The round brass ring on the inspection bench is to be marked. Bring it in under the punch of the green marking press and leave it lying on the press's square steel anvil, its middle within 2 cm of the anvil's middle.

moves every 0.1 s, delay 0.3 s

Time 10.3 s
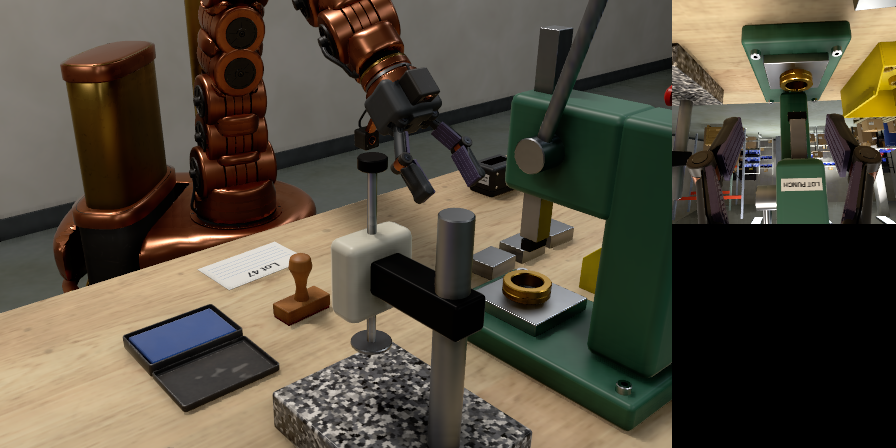C524 R530573438544570443579500561070e478504523

hold
hold
hold
hold
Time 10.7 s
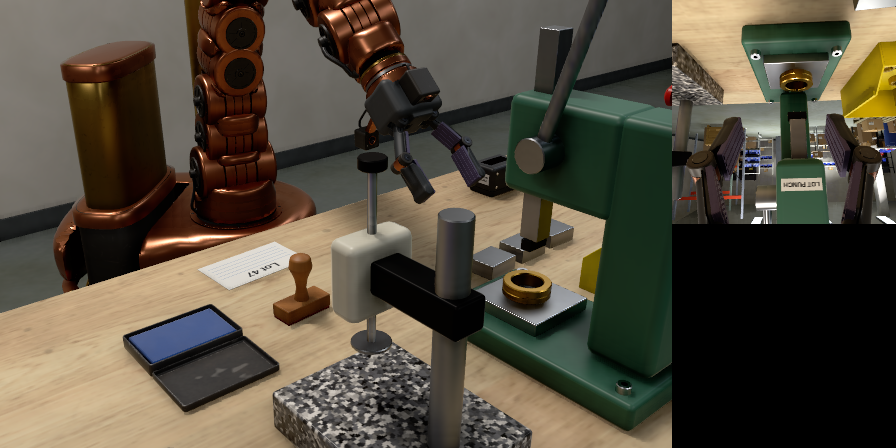C524 R530573438544570443579500561070e478504523

done
